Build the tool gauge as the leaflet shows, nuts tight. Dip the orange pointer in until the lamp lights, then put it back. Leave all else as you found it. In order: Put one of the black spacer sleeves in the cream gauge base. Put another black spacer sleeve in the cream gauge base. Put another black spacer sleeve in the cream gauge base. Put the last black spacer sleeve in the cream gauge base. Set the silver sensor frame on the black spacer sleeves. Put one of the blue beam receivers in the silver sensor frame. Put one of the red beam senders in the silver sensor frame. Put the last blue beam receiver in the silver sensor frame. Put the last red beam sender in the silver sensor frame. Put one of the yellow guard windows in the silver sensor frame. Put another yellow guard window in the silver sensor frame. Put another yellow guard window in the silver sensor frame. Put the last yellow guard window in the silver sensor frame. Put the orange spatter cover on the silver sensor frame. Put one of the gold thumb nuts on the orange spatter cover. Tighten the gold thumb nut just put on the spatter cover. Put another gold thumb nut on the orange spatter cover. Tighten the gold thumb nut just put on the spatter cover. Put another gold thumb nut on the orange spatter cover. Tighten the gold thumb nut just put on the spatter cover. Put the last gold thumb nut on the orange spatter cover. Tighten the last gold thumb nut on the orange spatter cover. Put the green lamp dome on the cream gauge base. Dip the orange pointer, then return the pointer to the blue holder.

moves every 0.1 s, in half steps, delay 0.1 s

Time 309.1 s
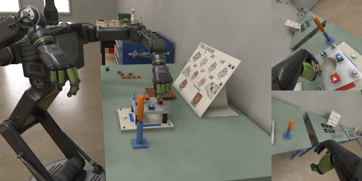C522 R446563417500600500581500441041t515519624i524575625m506575626r490540566l479539560e359547415 L523599485501600501481499598009t515471625i516436625m506456570r490459562l479461556e500545582

hold
L498498502
hold
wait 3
L499498504500506500500
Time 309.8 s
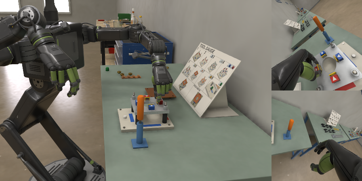C522 R446563417500600500581500441041t515519624i524575625m506575626r490540566l479539560e359547415 L523600485501600501481499598009t516470625i516436625m506456570r490459562l479461556e500546582

L499498506498512500500
hold
hold
hold
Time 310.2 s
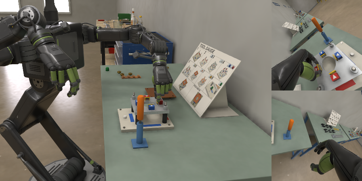C522 R446563417500600500581500441041t515519624i524575625m506575626r490540566l479539560e359547415 L523600486500600500486500599009t516470625i516436625m506456570r490459562l479461556e500547582

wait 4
L498498502500502500500t499496499i500503500
L498500500
L498504500
L498506502
L499506504
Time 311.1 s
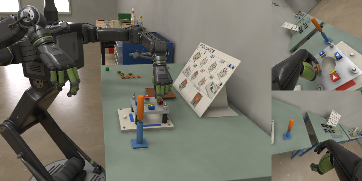C522 R446563417500600500581500441041t515519624i524575625m506575626r490540566l479539560e359547415 L523601486500600500487500599009t515470624i515435626m506456570r490459562l479461556e500548582

L498506502
L498506502
hold
L498500502
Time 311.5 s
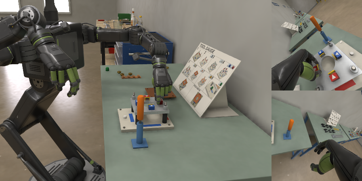C522 R446563417500600500581500441041t515519624i524575625m506575626r490540566l479539560e359547415 L523603486500600500487500599009t515470624i515435626m506456570r490459562l479461556e500549582

hold
hold
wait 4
Rt500492500i500508500m500508500 Lt500498499i500502499
Lt500499500i500500501
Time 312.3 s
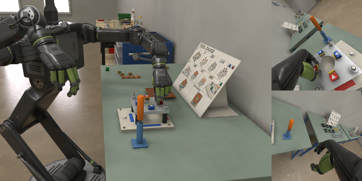C522 R446563417500600500581500441041t515519624i524575625m506575626r490540566l479539560e359547415 L523603486500600500487500599009t515470624i515435626m506456569r490459562l479461556e500549582

Lt500502500i500498500
Lt500504500i500496500
Lt500509500i500492499m500500501r500500501l500500501
Li500493500m500500502r500500502l500500502
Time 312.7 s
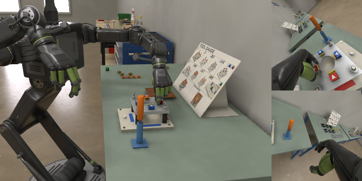C522 R446563417500600500581500441056t515511624i524582625m506582626r490540566l479539560e359547415 L523603486500600500487500599012t514472624i515434626m506456570r490459562l479461556e500549582

Lt501505500i500496500m500501503
Lm500500503r500500502l500500502
R504500513 L499486504l500500502
R514506532502500498500 L499464504m500500502r500500502e500478498
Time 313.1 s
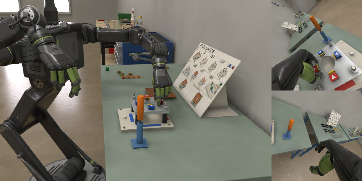C522 R446563417500600500581500441056t515511624i524582625m506582626r490540566l479539560e359547415 L523603486500600500487500599022t515479624i516427626m506457572r490459564l478461557e500549582

R528514554506500497500 L500442512500496500500e499460506
R540524572507500495500 L503426528500486502500t500499500m500500501r500501501
R548528585507500495500 L510432555499480506500
R553528590509500494500 L517460584499476506500
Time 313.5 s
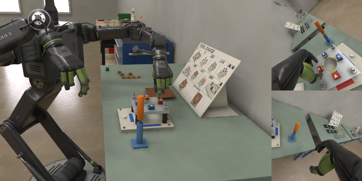C522 R452567427502600503581500441056t515511624i524582625m506582626r490540566l479539560e365547414 L523592488500600500482500598022t515479624i516427626m506457574r491459566l478461559e500542585

R553528590509500492500 L525492601499476506500
R553528590509500492500 L527512603497476507500e494504589
R551530592509500494500 L525522601497476507500e488504588
R552530594507500495500e599506506 L524524599497476507500
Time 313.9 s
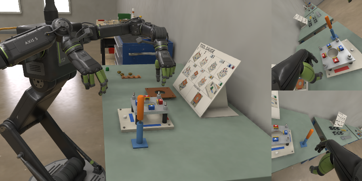C522 R463572444507599509581500441056t515511624i524582625m506582626r490540566l479539560e382549412 L527588505496600499467500594022t515479624i516427626m506457574r491460566l478461559e500540604

R552532596507500493500 L525524603499476506500
R552530596509500492500 L527524605497476507500
R552532594509500494500 L528524607497474505500
R556530593509500492500 L527522605497476505500
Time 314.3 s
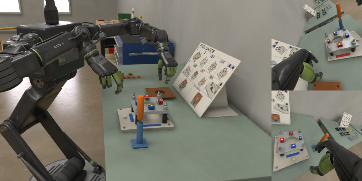C522 R475579464511598514581500441056t515511624i524582625m506582626r490540566l479539560e404552415 L533593527492600496450500587022t515479624i516427626m506457574r491460566l478461559e495542623

R554530594509500492500e594520546 L523520602497476507500
R551528592509500494500 L522520600497476505500e462508560
R549528593509498492500 L522524600497476505500
R549530593509498492500 L522526598497476505500
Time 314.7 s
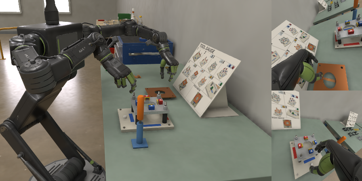C522 R490587488516596522581500441056t515511624i524582625m506582626r490540566l479539560e426556425 L540600552489599490433500574022t515479624i516427626m506457574r491460566l478461559e487546638

R551530588509500492500 L520532588497478505500
R550530586509500492500e559522566 L517534572496482503500
R550532586509500492500e553520570 L511534547498486500500
R549530589509500492500e551524576 L501532518500492500500
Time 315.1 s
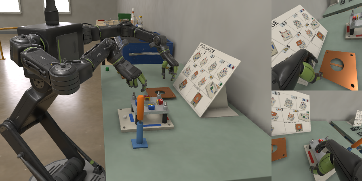C522 R502594508520594528581500441056t515511624i524582625m506582626r490540566l479539560e441563439 L545607571487598485422499562022t515479624i516427626m506457574r491460566l478461559e480549648

R549532589509500494500e545528577 L496524503
R551534588509500492500e539528578
R545536579509500492500e529526572
R536536565507500495500
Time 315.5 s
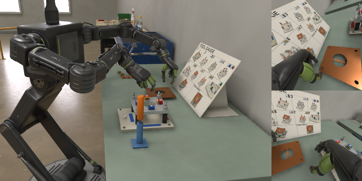C522 R514602528524591534581500441056t515511624i524582625m506582626r490540566l479539560e451568456 L545612574488598484419499559022t515479624i516427626m506457574r491460566l478461559e479550648

R526534544505500495500
R512532520
R501524504504500497500
R498510498
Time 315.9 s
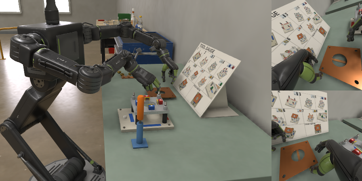C522 R520610539527589537581500441056t515511624i524582625m506582626r490540566l479539560e454573465 L545612574488598484419499559022t515479624i516427626m506457574r491460566l478461559e479550648

hold
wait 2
L498498498
R497498496
R497498492 L497498494
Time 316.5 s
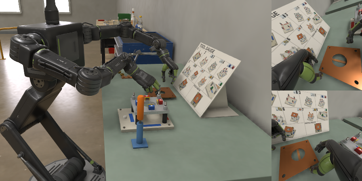C522 R520611539528588538581500441056t515511624i524582625m506582626r490540566l479539560e453575465 L545612574488598484419499559022t515479624i516427626m506457574r491460566l478461559e479550648

L495498495
hold
hold
L498496498
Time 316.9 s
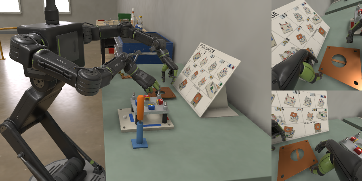C522 R520612538528588538581500441056t515511624i524582625m506582626r490540566l479539560e453575465 L545612573488598485419499559022t515479624i516427626m506457574r491460566l478461559e479550648

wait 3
Ri499501500m500499499
Rt500495501i498507501m499489496
Rt500486501i495515501m498470479
Rt500480499i494520499m499465462
Rt501482497i494515497m501474459
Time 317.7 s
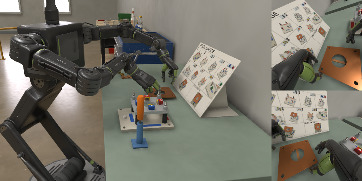C522 R520612538528588538581500441059t515505625i522590627m505569619r490540566l479539560e453575465 L545612573488598485419499559022t515479624i516427626m506457574r491460566l478461559e479550648

hold
Rt500495499i498503499
Rm500499494
Rm500500495
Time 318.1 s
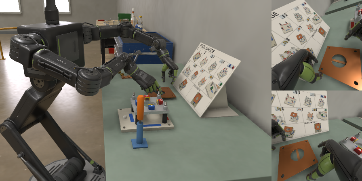C522 R520612538528588538581500441071t515488623i516605624m506543579r490540566l479539560e453575465 L545612573488598485419499559022t515479624i516427626m506457574r491460566l478461559e479550648

hold
R498498498t500512502i499494502 L498500498t500507500i500494500
R498504498t500517502i499489502 L498506498498500500500t500510500i500491500
R498512498t500515501i500488501 L495512497496500503500
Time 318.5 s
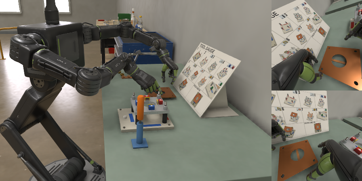C522 R520612538528588538581500441069t515490623i515605624m506543574r490540566l479539560e453575465 L545612573488598484419499559023t515480624i516426626m506457574r491460566l478461559e479550648

R500518498t500511500i500489500 L497518496494500503500
R500522498t500509499i500490499 L497524494494500503500
R498524498t500506500i500490500e499508506 L497524496496500503500
R498520498t500506500i500496500e501504506 L497522496496500503500
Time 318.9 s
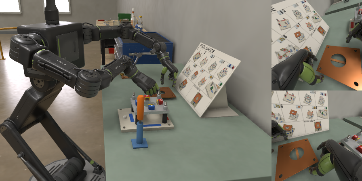C522 R520616538528588538581500441044t515507625i515589625m506543574r490540566l479539560e452577465 L545616572486597481419500559036t515488624i515418626m506457574r491460566l478461559e480552648

R498516498500500500500t501514499i501489500m500500498r500500498l500501498 L498518498
R498516498t500504500i500495500m500501500r500500499l500501500 L496516499
R498510498t501510499i501487499m500500498r500500498l500501498 L495508497
R498506500t500492500i500504500m500500501r500500502l500500501 L495506497
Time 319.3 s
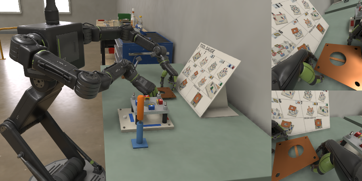C522 R520620538527589538581500441027t515519624i515578625m506543573r490540565l479539558e452578465 L545621572484597479419500559036t515488624i515418626m506457574r491460566l478461559e480554647

R500502502t500493500 L495502495496500503500
R501500506t499490500r500500502 L495500493493500505500
R504500509t499493500 L493500493487500508500
R506500511i499502500 L492500491484500511500
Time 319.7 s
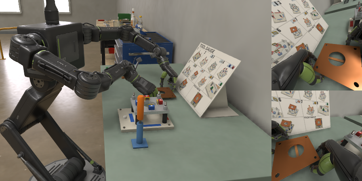C522 R521621539527588538581500441035t516513624i515581625m506543574r490540566l479539559e452579466 L544622571482596477420499559036t515488624i515418626m506457574r491460566l478461559e481555646

R506500511 L492502491484500511500
R504500509 L492502489486500511500t501500500i499500499
R503500508t500500501 L490502488489500508500
R504500509t501501501i501499500 L489502486491500506500t503499500
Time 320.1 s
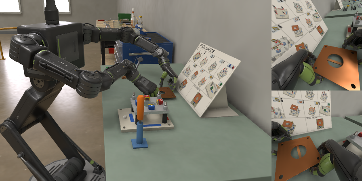C522 R522621541527589538581500441040t513508624i514584625m506543574r490540566l479539559e453579468 L543622570475591466419499559038t512489624i515417626m506457574r491460566l478461559e480557646

R504502509t503506500i502495500r500500499 L488502488t504498501i501502500
R502502510500500498500t505514500i502488500m500500498r500500498l500500498 L488502490t505497501
Rt506523498i503480498m500500497r500500497 Lt505495501i502506501m500500499
Rt507528497i504475497r500500497l501500497 Lm500500497r499500498l501500498
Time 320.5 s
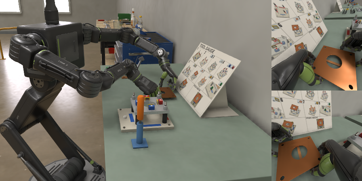C522 R523621541527589538581501441042t511507624i513584625m506543574r490540565l478539559e453579469 L543622569473589463419499559040t511491624i513415625m506457574r491460566l478461559e480558646

R501502508i503478497m501500497r500500497 Lr500500497
Rt503517498i502487498m501500497r500500497l501501498 Lt504496500i502505500m500500497l500500498
Rt502506500i501496500m500500497r500500497l501501498
Rt502503500i501499500m500500497r500500497l500500498 Lm500500498r500499498l500500499
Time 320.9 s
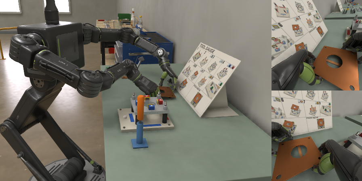C522 R523621542527589538581501441022t514520623i515571624m506543570r490540562l479539556e453579470 L543622569472589463419499559039t512490624i513415625m506456572r490460564l479461557e480558646

Rt502501501i501501501m500500497l500500498
Rt502499501i501500501m500501498r500501498l500501498
Rt502498501i501501501m500501500r499502500l500501500
Rm500500503r500501501l500500501
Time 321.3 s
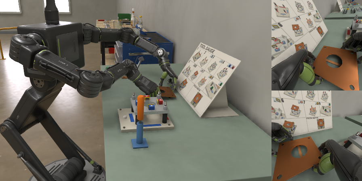C522 R523621542527588538581500441024t514520623i514575625m507543566r490540559l479540554e453579470 L543622569472589463419499559040t512490624i513415625m506456569r490459562l479461556e480558646

Rt502498501m500500504r500500503l500499503
Rt502497501i501500500m500500504r500499503
R499498504i500501500m500500503r500499503l501499503 L490500490
R499494504 L490496490
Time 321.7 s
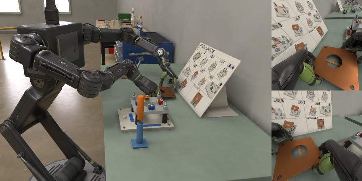C522 R523621542528588538581500441027t514519624i515577626m507544569r490541562l478540556e453579470 L543622569472589463419499559040t512491624i513415625m506456569r490459562l479461556e480558646

R499490504m500500502r500500502 L490490490
R497482505l500500501 L490482492
R497470507i501499500m500500502 L490470492
R499458504e511474504 L492460491t502496500
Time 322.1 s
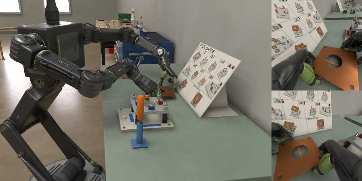C522 R523619542527589537581500441032t512515624i514579625m507544571r490540564l479539558e453578470 L542621568472589463419499559039t512490624i513415625m506456569r490459562l479461556e480558647

R503446495r500500501 L495446485
R507440482 L499438472e509478492
R513438461499498496500 L505436450500502498500e522476478
R519440440 L512436431499502496500e529478468
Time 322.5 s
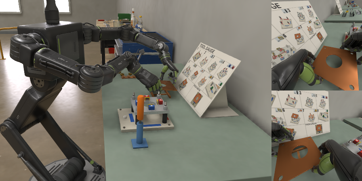C522 R524609539528589537581500441032t512514625i514579625m507544572r490540565l479539558e455573468 L543610565473589463419500558039t511490624i513415625m506456569r490459562l479461556e480554647

R523444425501500496500l500500501 L514440420499500496500
R522446421501498496500 L517444414499500496500
R522448421501498496500 L514448412t502497500
R520450421501500496500e479472451 L512450412499500496500
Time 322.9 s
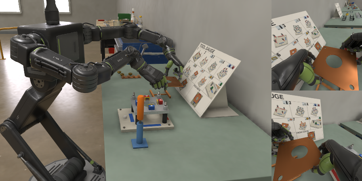C522 R529599522529588537581498441032t512514624i514579625m507544573r490540565l479539559e451568456 L548599549475589462419502558039t512490624i513415625m506456569r490459562l479461556e487550638

R511454417499500494500e474472448 L503452408499500494500
R501460414499498494500e468480445 L493458406
R484466413e459488440 L478464404499500496500
R470470416501498496500e450492438 L466470405499500494500
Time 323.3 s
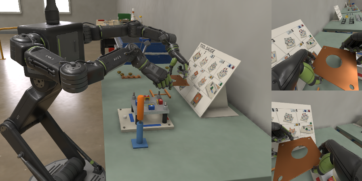C522 R531592504532587537581495442033t512514624i514579625m507544573r490540565l479539559e445563444 L549592530477590462418503558039t512490624i513415625m506456569r490459562l479461556e494546626

R457474418e442494437 L451476407
R445480423499498496500e431494435 L437482414499500496500
R436486430501498494500 L429486424499500494500
R434496437 L424488430e507472460
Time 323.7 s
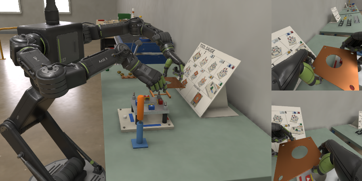C522 R521588486534586537581493442033t512514624i514579625m507544573r490540565l479539559e431562430 L539589512480590462418506557039t511490624i513415625m506456569r490459562l479461556e497540616

R437500444499498496500 L428492438499502496500e505476462
R444502451 L437500446e506486464
R455508464 L447508457497500496500
R467512476502500498500 L461512466
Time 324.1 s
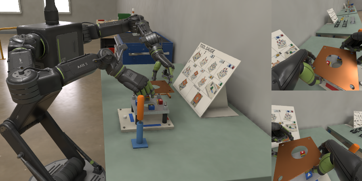C522 R508590473535586538582491443033t512514625i514579625m507544573r490540565l479539559e414562419 L526589500482591462418508557039t512490624i513415625m506456569r490459562l479461556e498535608

R482516489 L476518480
R492514499 L486516490
hold
R499496506
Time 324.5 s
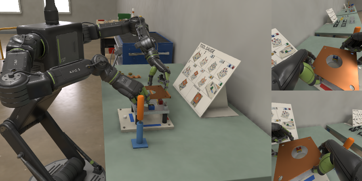C522 R504594470536585538581491443033t512513625i514579625m507544573r490540565l479539559e407564417 L523594497483591462418508556039t512490624i513415625m506456569r490459562l479461556e499538605

hold
L493494497
L493494497
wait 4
R503496508 L496496499500502500500
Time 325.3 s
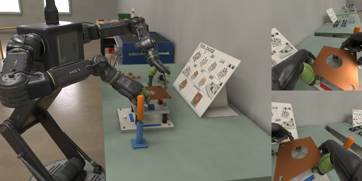C522 R504595470536585538581491443033t512513625i514579625m507544573r490540565l479539559e407564417 L522594497483591462418508556039t511490624i513415625m506456569r490459562l479461556e499538605

R505498507 L498498498
R503500508502500500500 L500500498500502500500
R503500508502500502500 L498500498500504500500
R501502508 L496502499
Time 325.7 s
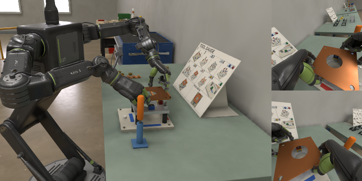C522 R505596470536585539581492442033t512513625i514579625m507544573r490540565l479539559e407565417 L523595497482591463418507557039t512490624i513415625m506456569r490459562l479461556e500538605

R501502506 L496502499500502500500
R501502506 L494504499
R501502506 L493504497
R501504506 L493504497
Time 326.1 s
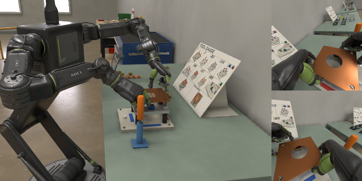C522 R505598470535585539581493442033t512513625i514579625m507544573r490540565l479539559e408566417 L523597497482591463418507557039t512490624i513415625m506456569r490459562l479461556e500539604

R501504506 L493504497
R499504506 L493504497
R499504506 L493504497
R501504506 L493504497
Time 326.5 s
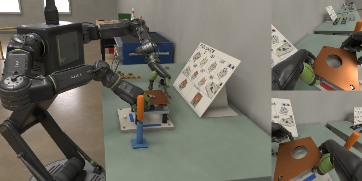C522 R505600470535585539581493442033t512513625i514579625m507544573r490540565l479539559e407567418 L523599497482591464418507557039t512490624i513415625m506456569r490459562l479461556e500540604

R501504506 L493504497
R498498502 L498496500500500500500
R501496504 L498492498
R501496506 L496492499
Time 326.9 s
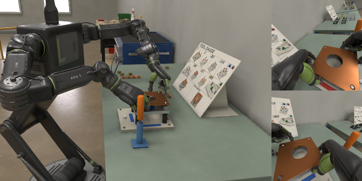C522 R505601470535585539582493442033t513513625i514579625m507544572r490540565l479539559e407567418 L523601497482591464418506557038t512490624i514415625m506456569r490459562l479461556e500541604

L494492499498502498500
hold
hold
R501496508 L493494497
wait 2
